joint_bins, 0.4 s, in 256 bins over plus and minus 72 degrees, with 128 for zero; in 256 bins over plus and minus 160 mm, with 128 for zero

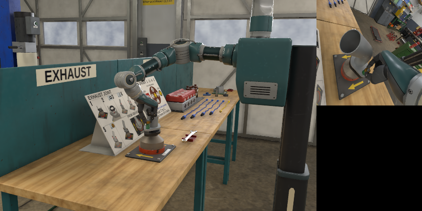R joints 94 9 -115 75 -72 108 18, 498 -48 164, 3 -10 -99, -69 -72 5, 2, tips 15 35 123, 17 60 125, 7 44 70, -10 40 61, -21 39 56. Torso joints 801. Base. Camera -5 1110 491, 36 -91 -20, -93 -37 2

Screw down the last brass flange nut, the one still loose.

124 141 136 122 151 112 184 0 128 122 132 127 134 132 128 128 126 128 128 125 128 128 127 128 128 128 128
